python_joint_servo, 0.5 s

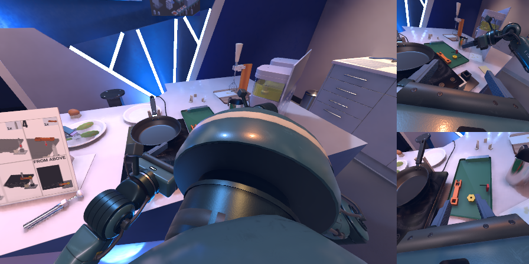R joints -49 14 84 131 -113 63 -7, 164 -604 149, 69 -45 -57, -55 -84 1, 56. L joints 46 -11 -78 101 -133 34 0, 219 -331 189, -13 -97 -19, -99 13 0, 110. Torso joints 336. Base. Head -68 38. Camera 61 -80 496, 30 -73 -61, -93 -37 0
right.servo_j([-0.855, 0.239, 1.459, 2.286, -1.972, 1.102, -0.130])
right.gripper.move(0.056)
left.servo_j([0.798, -0.189, -1.370, 1.756, -2.322, 0.599, 0.000])
left.gripper.move(0.110)
torso.move(0.336)
base.move(0.000, 0.000, 0.000)
head.move(-1.187, 0.663)

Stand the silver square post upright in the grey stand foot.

right.servo_j([-0.855, 0.239, 1.459, 2.285, -1.971, 1.101, -0.132])
base.move(-0.067, -0.082, 0.208)
